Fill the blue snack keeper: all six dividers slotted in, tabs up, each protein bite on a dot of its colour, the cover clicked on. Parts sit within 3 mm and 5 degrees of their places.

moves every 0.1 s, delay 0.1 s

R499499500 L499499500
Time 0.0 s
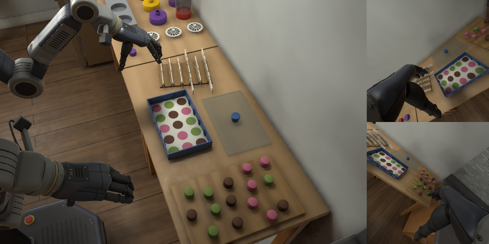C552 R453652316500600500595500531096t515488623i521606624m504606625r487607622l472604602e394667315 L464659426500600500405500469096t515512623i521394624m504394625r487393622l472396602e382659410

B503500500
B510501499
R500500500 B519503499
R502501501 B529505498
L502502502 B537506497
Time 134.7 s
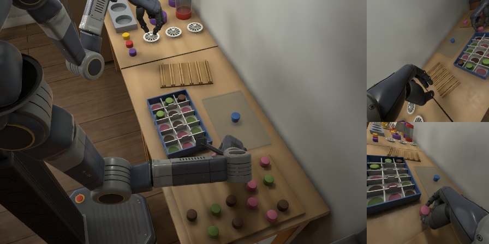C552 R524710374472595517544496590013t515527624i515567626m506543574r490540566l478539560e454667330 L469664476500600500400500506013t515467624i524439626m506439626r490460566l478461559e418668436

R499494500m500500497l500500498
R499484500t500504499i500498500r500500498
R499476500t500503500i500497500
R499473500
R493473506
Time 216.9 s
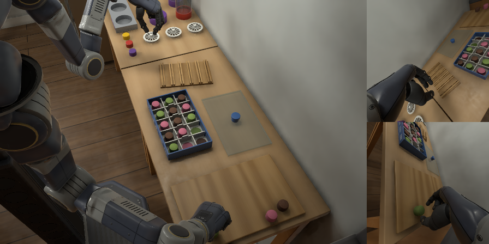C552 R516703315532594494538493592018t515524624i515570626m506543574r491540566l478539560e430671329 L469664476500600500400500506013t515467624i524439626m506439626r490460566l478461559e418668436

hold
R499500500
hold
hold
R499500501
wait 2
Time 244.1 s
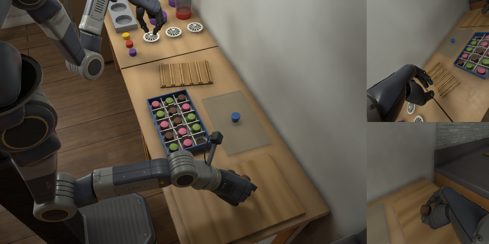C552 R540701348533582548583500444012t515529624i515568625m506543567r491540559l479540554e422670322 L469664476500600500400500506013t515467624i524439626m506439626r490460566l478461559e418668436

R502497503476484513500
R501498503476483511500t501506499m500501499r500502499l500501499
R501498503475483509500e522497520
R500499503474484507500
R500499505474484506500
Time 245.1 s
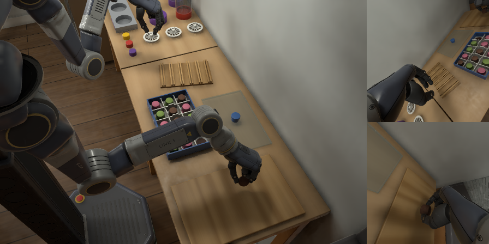C552 R540701349502592461600500504012t515529624i515568625m506544564r490542557l478541552e442669338 L469664476500600500400500506013t515467624i524439626m506439626r490460566l478461559e418668436

R497507502480488498500
R498511501487492498500
R499516500
R499514499
R499507499
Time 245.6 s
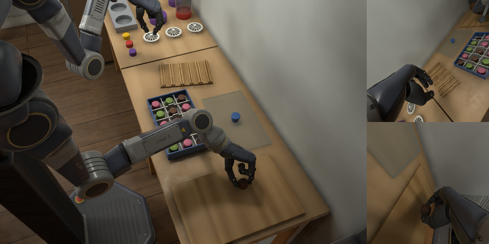C552 R540706349512579439598500520012t515529624i515568625m506544564r490542557l478541552e440669336 L469664476500600500400500506013t515467624i524439626m506439626r490460566l478461559e418668436

hold
Rt499506498
hold
R499501499
R499504499
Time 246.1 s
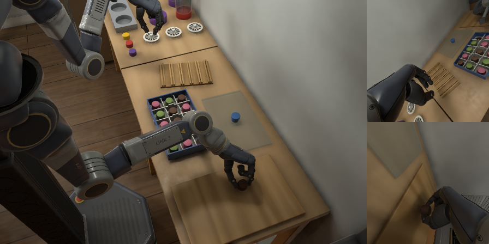C552 R540707349512579440598500520012t514529624i515568625m506544564r490542557l478541552e440669336 L469664476500600500400500506013t515467624i524439626m506439626r490460566l478461559e418668436

R499505499
R499504499
R499503499
hold
hold
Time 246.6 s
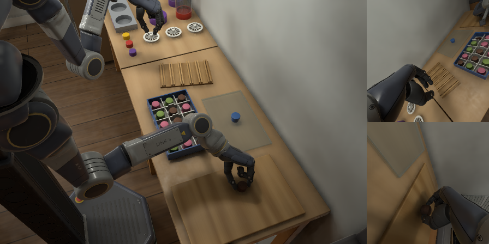C552 R540710349512579440598500520012t514529624i515568625m506544564r490542557l478541552e440669336 L469664476500600500400500506013t515467624i524439626m506439626r490460566l478461559e418668436

hold
Rt501503500i501497500
Rt501500500i500499500
Rt500498500i500501500
Rt500497500i500503500
hold
Rt500497500m500500501r500500501l500500501
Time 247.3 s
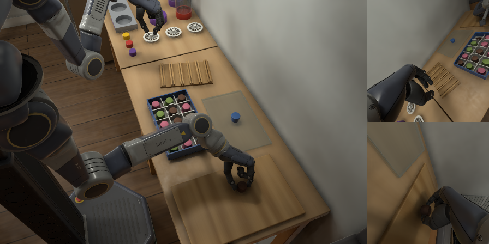C552 R540710349512579440598500520015t515527624i515570625m506544564r490542557l478541552e440669335 L469664476500600500400500506013t515467624i524439626m506439626r490460566l478461559e418668436

Rt500497500i499500500m500499505r500499504l500500503
Ri499500500m500499507
Rt500498500i500499500m500500506r500500504l501498505
Ri501500500m500500502r500501503l500499503
R500498499t501499500m500500502r500500502
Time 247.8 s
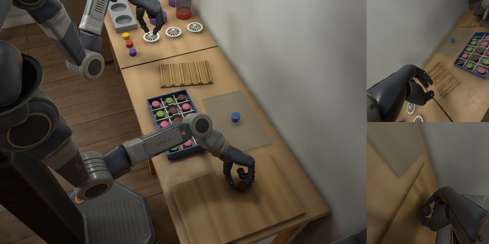C552 R540710349512579440598500520020t514523624i515572625m506543571r490542562l478540556e440669335 L469664476500600500400500506013t515467624i524439626m506439626r490460566l478461559e418668436

R500496499m500500502r500500502l500500502
R499491499500499500500
R499484500m500501502r500499501
R498484499502494500500r500499501
R498491498506485501500m500500501l501499501
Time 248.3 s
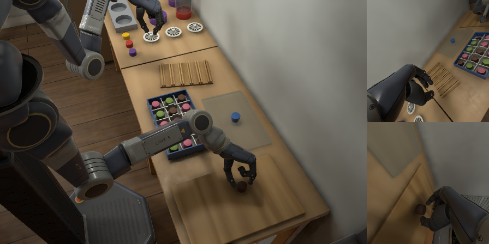C552 R540705350513579440598500522020t515522624i516572625m506543573r490541564l478540559e440669336 L469664476500600500400500506013t515467624i524439626m506439626r490460566l478461559e418668436

R497497496508478503500r500499501
R497497497509473504500r500499501
R498497496510470504500
R499497496510469505500
R500498496509470506500
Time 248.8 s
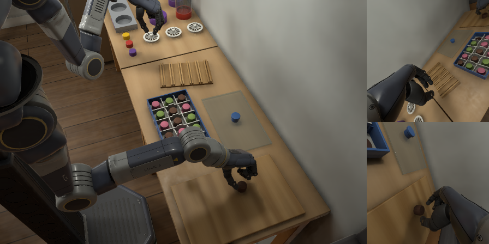C552 R539703349530588464577499564020t515522624i516572625m506543574r490540566l479539560e432671328 L469664476500600500400500506013t515467624i524439626m506439626r490460566l478461559e418668436

R501498497508472507500
R501498497506477506500
R501498498504483504500
R499500499502490503500
R499500500501496502500
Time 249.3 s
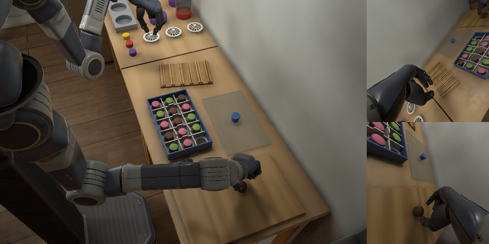C552 R540703349532594488544497590020t515522624i516572625m506543574r490540566l479539560e440670331 L469664476500600500400500506013t515467624i524439626m506439626r490460566l478461559e418668436

hold
R499499499
hold
R499502499
R499507498
R499510498
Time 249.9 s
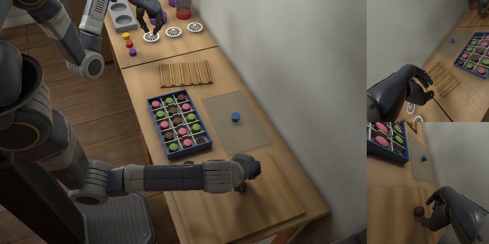C552 R540704349531595489542497591020t515522624i516572625m506543574r490540566l479539560e441670331 L469664476500600500400500506013t515467624i524439626m506439626r490460566l478461559e418668436

R499510499
R499506500
hold
hold
hold
Rt500504500i500495500
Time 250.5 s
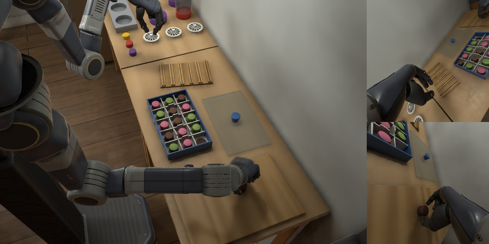C552 R540707348531595489542497591020t515522624i516572625m506543574r490540566l479539560e441670331 L469664476500600500400500506013t515467624i524439626m506439626r490460566l478461559e418668436

hold
hold
Rt500503500i500495500
Rt500503500
Ri500498500
R499500499i500497499m500500499r500500499l500500499
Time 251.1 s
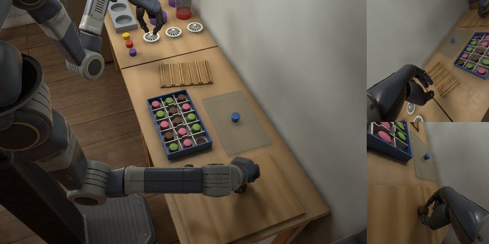C552 R540707348531595489542497591013t515527624i516566626m506543574r490540566l479539560e441670331 L469664476500600500400500506013t515467624i524439626m506439626r490460566l478461559e418668436

Rm500500498r500501498l500500498
R499495499t500504499i500495499m500500497r500500497l500500497
R499485500m500500497r500500497
R498476501m500500497r500500498l500501498
R496472504
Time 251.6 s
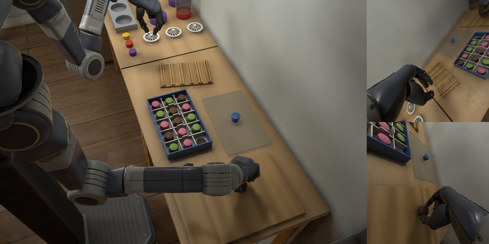C552 R540704348531595489542497591013t515527624i515565626m506543571r490540563l479539557e441670331 L469664476500600500400500506013t515467624i524439626m506439626r490460566l478461559e418668436

R490474515
R480480530
R471488541
R467494547
R466498549
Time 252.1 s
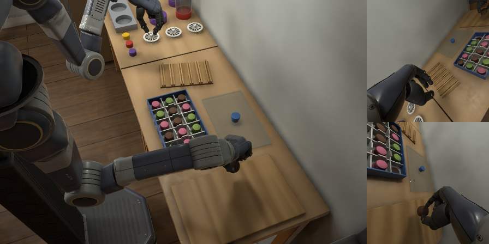C552 R532693360531595489542497591013t515527624i515565626m506543569r490540562l478540556e437670330 L469664476500600500400500506013t515467624i524439626m506439626r490460566l478461559e418668436

R467499549
R468502546
R471505542
R478510531
R488515516
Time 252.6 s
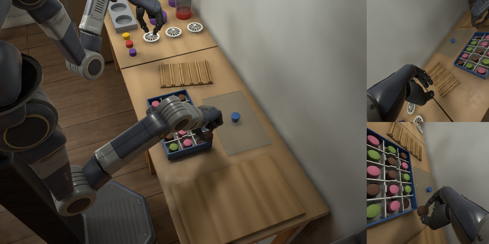C552 R515694387531594489542497590013t515527624i515565626m506543569r490540562l478540556e431671326 L469664476500600500400500506013t515467624i524439626m506439626r490460566l478461559e418668436

R495514505
hold
hold
hold
hold
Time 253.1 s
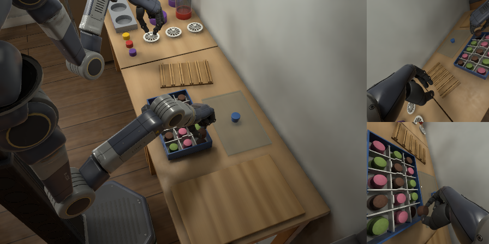C552 R512699391531595489542497591013t515527624i515565626m506543569r490540562l478540556e430671325 L469664476500600500400500506013t515467624i524439626m506439626r490460566l478461559e418668436

hold
R499506498
R499513498
R499517498
R500518499
R500514499
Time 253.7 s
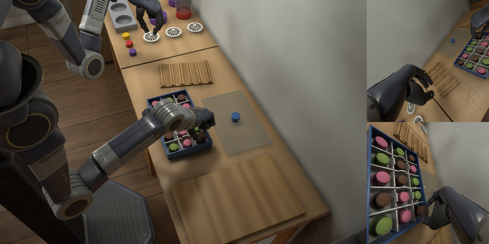C552 R512703391531595489542497591013t515527624i515565626m506543569r490540562l478540556e428671324 L469664476500600500400500506013t515467624i524439626m506439626r490460566l478461559e418668436

R499508499
hold
hold
hold
Rt499503500r500501499
Rt499502500i501496499 L501499498t500504501i500496500m500496500
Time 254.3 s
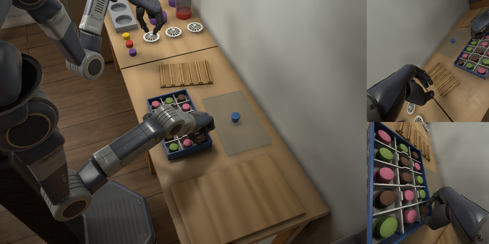C552 R512708391531595489542497591012t516527624i515566626m506543569r490540562l478540556e428671324 L469664476500600500400500506013t515467624i524439626m506439626r490460566l478461559e418668436

R499501498t500501500i500499500r499500500 L508499492t500513501i500487500m500488500
Rt500499500i500501500r500499501 L517499484t500513500m500487500
Rt501497500i500502500 L527500476
Rt500495500i500503500 L535500469
R500499498 L540499465
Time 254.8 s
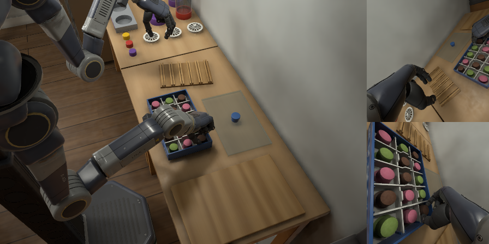C552 R512708391531595489542497591013t516528624i515568626m506543569r490540562l478540556e428671324 L478664468499600500400499506039t515480624i524427626m507426626r490460566l478461559e418668434

R499496498 L542498463e512497492
R499488498t500494501 L543499463e515496492
R500479498t499493501 L543499463
R500470498501503501500 L542499463
R500463496502506504500t499498500i500501500m500500501l500500501 L542500463
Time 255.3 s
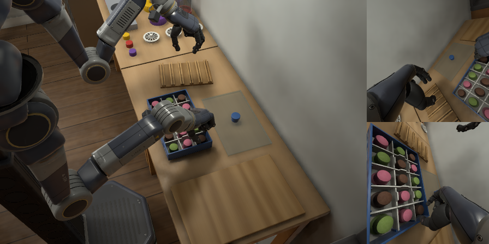C552 R512702390530595489543497590019t516522624i515570626m506543569r490540562l478540556e428671324 L502664448499600500400499506040t515481624i524426626m507425626r490460566l478461559e425666431

R499456487502507506500t500502500m500500502r500500502l500500502 L542503464
R498454476503509506500t500502500 L542507465
R496461464503510507500i500499499m500500502r500500502 L541512465
R494471454503510507500t499501500m500500502r500500502l500500501 L539517466
R494482447504510507500m500500502 L536525469500499499500
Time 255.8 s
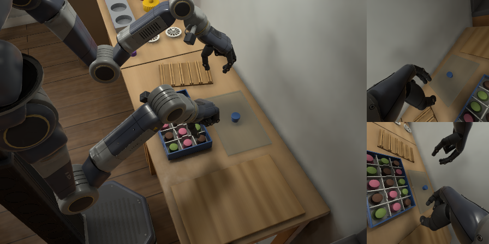C552 R510680378518598490557497582019t516523624i515570625m506543572r490540564l478540558e432671327 L526669428499600500400499506040t515481624i524426626m507425626r490460566l478461559e436661427

R494491444504510507500m500500502 L532533472
R494496443504510507500l501499501 L526541477
R494499444504510506500 L521547483
R494500448503509505500 L513548490
R494500455503508505500 L506544495
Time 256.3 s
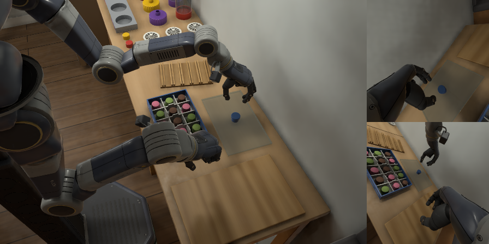C552 R507676347505600497572499569018t515524624i515570625m506543574r490540566l479539559e426671325 L541690415499600500400499505040t515481624i524426626m507425626r490460566l478461559e441659423

R495500466503506504500 L502534499
R497500478502504503500 L499523501
R498499489 L498511502
L499503502
hold
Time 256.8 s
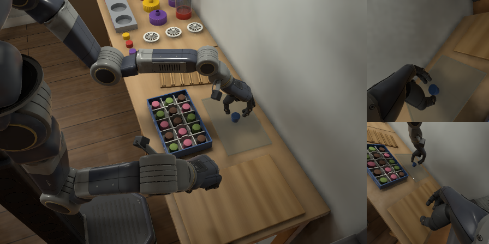C552 R505676334500600501577500563018t515524624i515570625m506543574r490540566l479539560e427671327 L543703414500600500400500505040t515481624i524426626m507425626r490460566l478461559e439660423

hold
R499500501
hold
L499503501
L499508501
L498512500
L499514500
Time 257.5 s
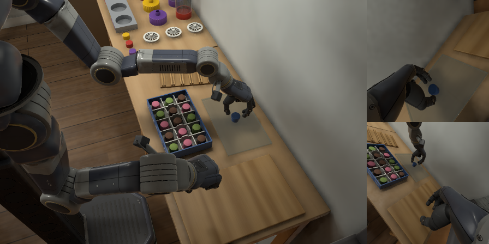C552 R505676334500600500577500564018t515524624i515570625m506543574r490540566l479539560e427671327 L543705414500600500400500505040t515481624i524426626m507425626r490460566l478461559e439660423

L499513500
L499509500
L498505500
hold
hold
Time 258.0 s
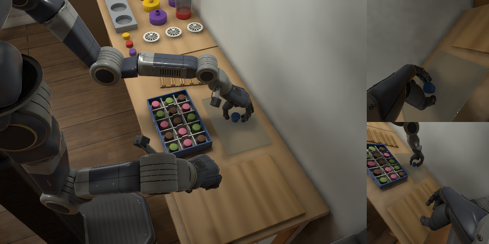C552 R505676334500600500577500564018t515524624i515570625m506543574r490540566l479539560e427671327 L543711414500600500400500505040t515481624i524426626m506425625r490460566l478461559e439660423

L499500501
Lt500495500i500505500m500505500
Lt500494500i500506500
Li500506500m500506500
Lt500496500i500506500m500506500
Lt500496500i499506500m500506500
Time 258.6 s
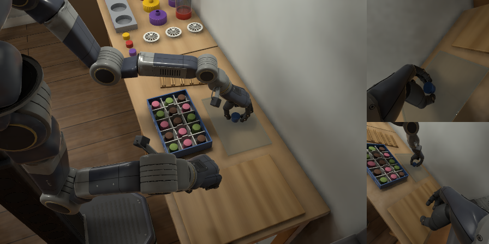C552 R505676334500600500577500564018t515524624i515570625m506543574r490540566l479539560e427671327 L543711414500600500400500505030t515475624i524431626m506430626r490460566l478461559e439660423

Li499507500m500506500
Lt500501500i499507499m500506500
Li500508499m500506500
Lt500498499i500503499m500501499
Lt501490498i499504499m500501499r500500499
